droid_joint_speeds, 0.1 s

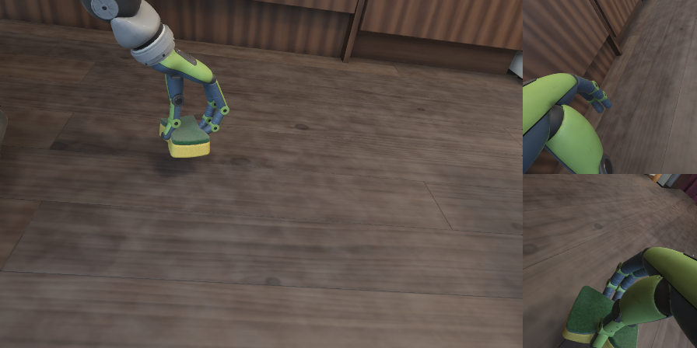R joints 22 91 3 97 20 -57 -25, 532 -240 77, 0 0 -100, 92 -40 1, 46, tips 15 10 146, 24 71 144, 6 71 144. L joints -21 79 -12 82 59 -21 -46, 713 1 280, 0 0 -100, -100 0 0, 118, tips 15 27 141, 23 -110 144, 6 -110 144. Torso joints 106. Camera 117 -732 452, 65 49 -58, 67 -73 13

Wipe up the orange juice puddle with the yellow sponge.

[0.32, -0.20, -0.17, 0.08, -0.42, 0.16, 0.13, 0.73, 0.000, 0.000, 0.000, 0.000, 0.000, 0.000, 0.000, 0.000, 0.000, 0.00, 0.00, 0.00, 0.00, 0.00, 0.00, 0.00, 0.00, 0.000, 0.000, 0.000, 0.000, 0.000, 0.000, 0.000, 0.000, 0.000, 0.000]
